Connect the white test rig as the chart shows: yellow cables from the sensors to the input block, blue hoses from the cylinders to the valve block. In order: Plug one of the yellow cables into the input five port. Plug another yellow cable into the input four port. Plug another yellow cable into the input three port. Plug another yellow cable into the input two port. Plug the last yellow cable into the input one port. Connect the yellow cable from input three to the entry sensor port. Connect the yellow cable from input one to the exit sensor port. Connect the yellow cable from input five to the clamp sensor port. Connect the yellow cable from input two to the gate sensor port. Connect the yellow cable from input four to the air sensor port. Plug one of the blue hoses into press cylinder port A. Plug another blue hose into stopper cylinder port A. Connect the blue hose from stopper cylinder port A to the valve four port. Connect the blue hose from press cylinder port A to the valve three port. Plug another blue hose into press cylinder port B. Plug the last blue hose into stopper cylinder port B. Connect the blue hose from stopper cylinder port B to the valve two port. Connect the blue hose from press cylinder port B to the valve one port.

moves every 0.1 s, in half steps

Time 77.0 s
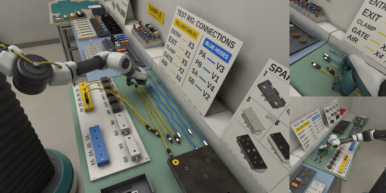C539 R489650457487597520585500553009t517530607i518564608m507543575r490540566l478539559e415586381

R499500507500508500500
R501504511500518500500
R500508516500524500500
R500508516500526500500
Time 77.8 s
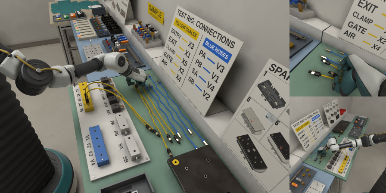C539 R490655461492597523595501531009t517530607i518564608m507543575r490540566l478539559e410594389

R497524503
R497518500
R496508499
R493502499
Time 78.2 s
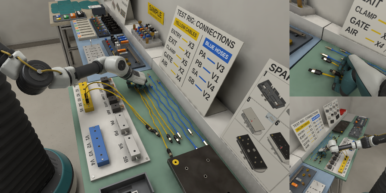C539 R490659461492597523595501531009t517530607i518564608m507543575r490540566l478539559e409596392

R489498498
R487496497
R488496495
R491498498
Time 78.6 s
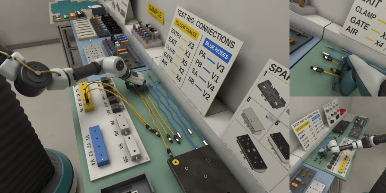C539 R488659461492597523595501531009t517530607i518564608m507543575r490540566l478539559e408596390

R494504500
R499510502
R499508502
hold
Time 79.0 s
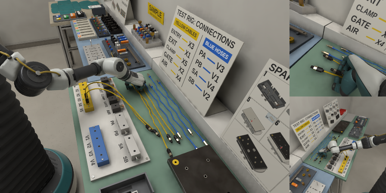C539 R488660461492597523595501531009t517530606i518564608m507543575r490540566l478539559e408597391

hold
Rt500503500i500497500
Rt500504500i501495500
Rt500504500
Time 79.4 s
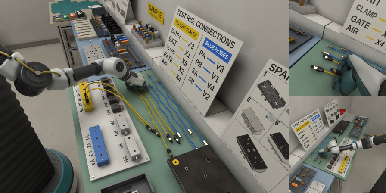C539 R488660461492597523595500531005t518532606i518561608m507543575r490540566l478539559e408597391

Rt500503500i500499500
Ri500501500
Rt500503500
Rt500500499i500497499
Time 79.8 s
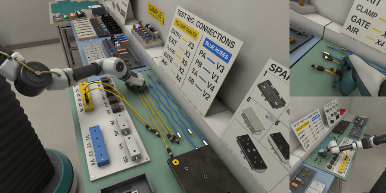C539 R488660461492597523595501531003t518534606i518562608m507544575r490540566l478539559e408597391

Rt501509495i502489495m500500497r500500498l500500498
Rt502517490i503482489r500500497l501500497
Rt503521488i504480488m500500497r500500497
Rt502517491i502484491m500500497r500500497l501501497
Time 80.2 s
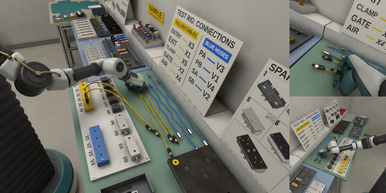C539 R488661461492597523595501531000t517536604i520557606m507544571r490540563l479539557e407597391

R497492500t502512494i501488494m500500497r500500497
R498486499t502508497i501492497m500500497r500500497l500500498
R500476500t501508497m500500497r500500497l500500498
R499468502m500500497l500500498
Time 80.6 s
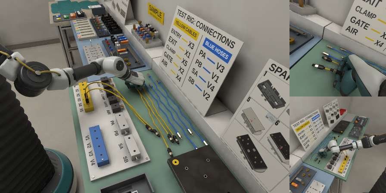C539 R488658461492597523595501531000t517535606i520557607m507544567r490540559l479540554e408596390

R497464500m500500497r500501497l500501498
R497464500
R497470500t502509495m500501497l500501498
R499476502r499501499
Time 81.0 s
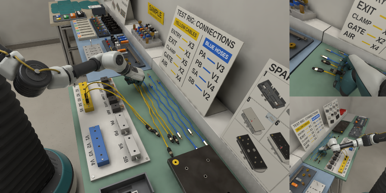C539 R488653461492597523595501531000t517535605i520557607m507544564r490541557l478541551e410594386

R497488500
hold
R497496500r500502499l500501500
hold
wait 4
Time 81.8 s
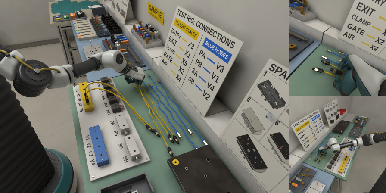C539 R488652461492597523595501531001t517535605i520557607m507545563r490543556l478542551e411593386

R497508500
R497520500500500497500
R497530500
R499530502
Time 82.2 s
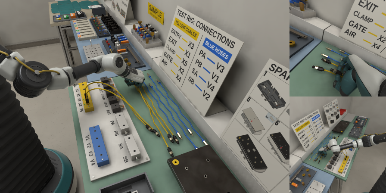C539 R488656461493597523595500531001t517535605i520557607m507545563r490543556l478542551e409595387

R499524502
R497518500500502500500
hold
R497500500
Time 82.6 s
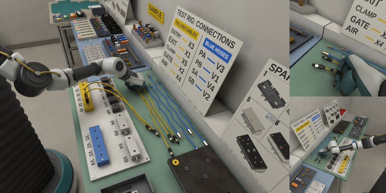C539 R488660461493597523595500530001t517535605i520557607m507545563r490543556l478542551e407597390

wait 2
Rt500505498i500495498
Rt500501500i500499500
Rt500498500i500502500
Rt500496500i500504500
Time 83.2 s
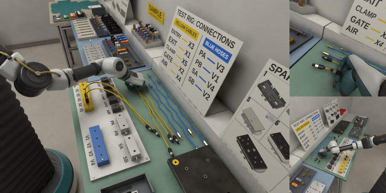C539 R488660461493597523595500530003t517533606i519559608m507545563r490543556l478542551e407597390

Rt500496500
Rt500497500
Rt500499500i499502500m500499504r500498502l501498502
Ri499502500m500499506r500498504l500499503
